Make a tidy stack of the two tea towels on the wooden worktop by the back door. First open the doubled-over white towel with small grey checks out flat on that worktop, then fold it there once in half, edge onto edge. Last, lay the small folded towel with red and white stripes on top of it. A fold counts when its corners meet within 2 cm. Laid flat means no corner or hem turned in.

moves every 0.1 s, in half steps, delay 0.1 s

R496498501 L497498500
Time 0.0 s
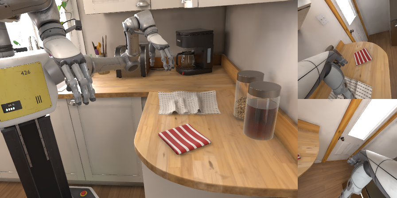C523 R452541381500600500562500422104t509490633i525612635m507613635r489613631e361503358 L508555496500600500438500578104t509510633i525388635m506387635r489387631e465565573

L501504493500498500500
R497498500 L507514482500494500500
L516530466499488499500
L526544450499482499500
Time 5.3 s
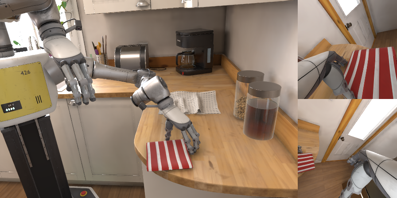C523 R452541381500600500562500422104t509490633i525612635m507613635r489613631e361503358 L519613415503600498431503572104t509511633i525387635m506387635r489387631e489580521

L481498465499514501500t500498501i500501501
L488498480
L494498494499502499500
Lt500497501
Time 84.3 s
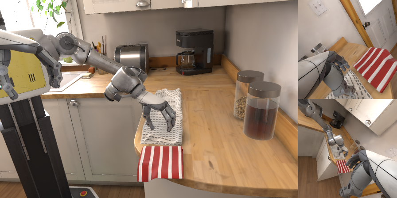C523 R431531366505600503578494562071t512507634i525595635m507595635r488595631e324489338 L504599429515599495413516547049t513482634i525416636m506417636r489416632e476575532

L480502517503538506500t500498500i500505500m500505500r500505500
L482500516503538506500t500498500
L482502516504538507500
L480502517504538507500t501488498i499507499m500504499
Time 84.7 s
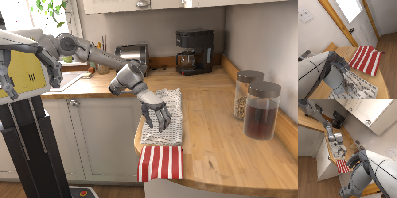C523 R431531366505600503578494562071t512507634i525595635m507595635r488595631e324489338 L499601433509599495433510573038t514477634i525423636m506423636r489422632e477565543

L480500517503538506500t500499500i500501500m500500499
L480502517503538506500i500499500m500499500
L482504516504538504500
L480508517504538504500
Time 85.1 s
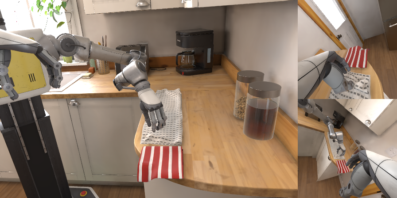C523 R431531366505600503578494562071t512507634i525595635m507595635r488595631e324489338 L495602437504600496456505590035t514475634i525424635m506423635r489422632e478554551

L480510517504538504500
L483514517504536504500
L485516516503534503500
L487514513501526501500
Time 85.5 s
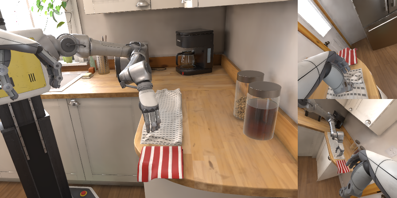C523 R431531366505600503578494562071t512507634i525595635m507595635r488595631e324489338 L492605440501600498480502598036t514475634i525423635m506423635r489422632e479544553

L489510509501516501500
L493504504501508501500
hold
hold
